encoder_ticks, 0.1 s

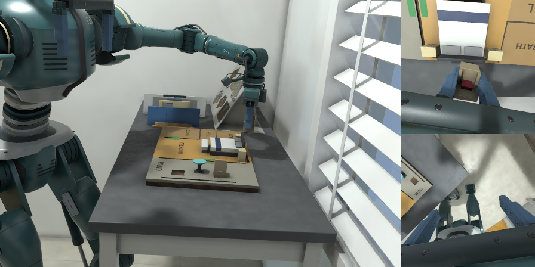R joints 109 41 -65 116 -58 115 -95, 316 -156 379, 0 0 -100, 0 -100 0, 110. L joints 79 74 -83 94 -94 86 39, 444 436 114, 1 0 -100, -32 95 0, 33. Torso joints 387. Base. Camera 915 -789 487, -44 84 -31, 87 48 7
3291,2520,1306,3371,1391,3357,972,110,2945,2885,1098,3117,981,3025,2491,33,387,0,0,2048

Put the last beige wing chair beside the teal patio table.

3291,2520,1306,3371,1392,3357,972,110,2939,2870,1102,3222,972,3036,2434,23,387,0,0,2048
